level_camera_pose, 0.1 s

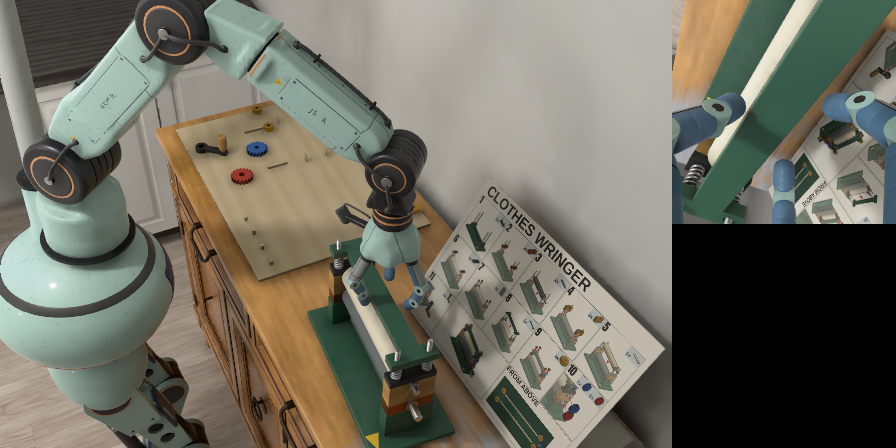R 88 862 799, 0 100 -3, 92 1 39, 62, tips 0 -39 147, 34 20 146, -34 20 147. Base. Camera 1061, 0 67 74, 100 -1 0
R522715450500600497592501539062t500500500i500500500m500500500 B500500500

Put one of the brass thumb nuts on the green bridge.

R522714450500600497592501539062
